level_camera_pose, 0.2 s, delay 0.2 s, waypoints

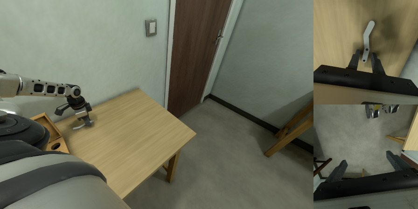R 392 72 -35, 0 100 0, -82 0 57, 110. L -386 523 444, 0 100 0, -51 0 86, 32. Base. Head 34 42. Camera 538, 0 66 75, 100 0 0
R598518241500600500418500557110 L404631361500600500449500586032 B500500500 E500500

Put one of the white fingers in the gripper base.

L404631361500600500448500586000 B499500500 E500499
